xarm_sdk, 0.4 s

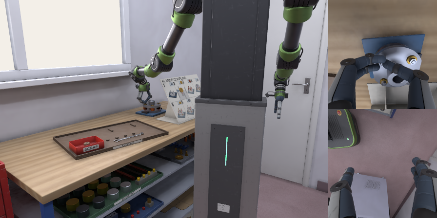R 601 -221 45, 0 0 -100, 100 0 0, 126, tips 0 -75 146, 12 74 147, -12 74 147. L 501 654 75, 0 0 -100, 90 -44 0, 0, tips 0 9 129, 12 -2 127, -12 -12 131. Base. Camera -1059 -91 436, 91 35 -23, 36 -93 -1
right.set_servo_cartesian([600.6, -220.7, 44.8, -179.8, 0.1, 90.0])
right.set_gripper_position(850)
right.move_thumb(0.0, -74.9, 145.6)
right.move_index(11.5, 73.6, 146.7)
right.move_middle(-11.5, 73.6, 146.7)
left.set_servo_cartesian([501.1, 653.6, 74.7, -179.9, 0.0, 64.2])
left.set_gripper_position(0)
left.move_thumb(0.0, 8.9, 129.0)
left.move_index(11.5, -2.0, 127.1)
left.move_middle(-11.5, -11.8, 131.3)
base.move(0.0, 0.0, 0.0)

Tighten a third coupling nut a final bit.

right.set_servo_cartesian([600.2, -220.6, 45.2, -179.9, 0.1, 90.0])
left.set_servo_cartesian([500.0, 653.8, 74.2, -179.9, 0.1, 61.1])
left.set_gripper_position(40)
left.move_thumb(0.0, 13.2, 129.3)
left.move_index(11.5, -7.1, 128.3)
left.move_middle(-11.5, -15.7, 131.5)
base.move(-0.1, 0.0, 0.0)
